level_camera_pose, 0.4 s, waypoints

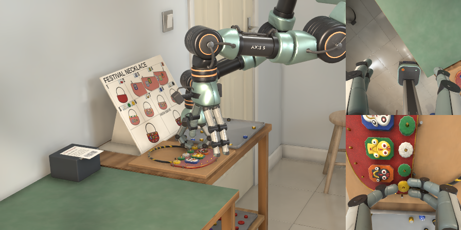R 46 679 1840, 0 100 0, -93 0 37, 17, tips 0 -18 130, 12 15 131, -12 16 131. L 59 456 1286, 0 100 0, -41 0 91, 126, tips 0 75 145, 12 -74 147, -12 -74 147. Base. Camera 699, -1 29 96, 100 4 0
R511670710500600500407500537017t500500500i500500500m500500500 L515614572500600500459500591126t500500500i500500500m500500500 B500500500

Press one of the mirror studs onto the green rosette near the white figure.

R512670710499600500407500537025t500497500i500505500m500504500
